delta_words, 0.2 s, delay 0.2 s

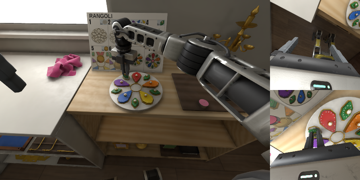R -49 337 453, 0 100 0, 91 0 -41, 12. L -258 120 120, 0 100 0, 98 0 17, 110. Base. Head -10 46. Camera 384, 0 72 69, 100 0 0

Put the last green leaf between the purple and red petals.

R right 2 down 5 away 1 close 12 L right 0 B500500500 E501500
